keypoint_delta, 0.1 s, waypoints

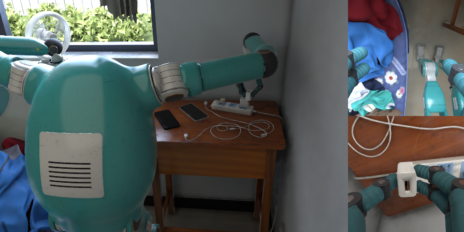R 292 720 1425, 0 100 0, -88 0 47, 16, tips 0 -16 145, 12 17 146, -12 17 146. L -505 693 1393, 0 100 0, 99 0 -12, 95, tips 0 57 146, 12 -56 146, -12 -56 146. Base. Camera 1585, -3 50 87, 100 5 0

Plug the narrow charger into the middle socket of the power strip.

R472500530484500522508500478t500526486i500479491m500480491 L500500500504500498495500502t500500501i500500500m500500500 B500500500
